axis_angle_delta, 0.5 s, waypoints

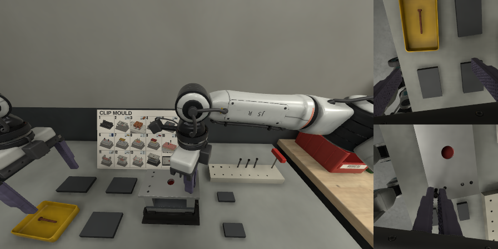R 382 -14 183, 0 0 -100, 92 -39 0, 9. L 395 397 177, 0 0 -100, 100 -4 0, 128. Base. Camera 160 -1 526, 86 -1 -51, -1 -100 0

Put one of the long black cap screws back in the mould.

right position: 0.0 0.0 -2.4; rotation: -0.01 0.00 -1.00 22.5; gripper: 0.0
base: 0.0 0.0 0.0
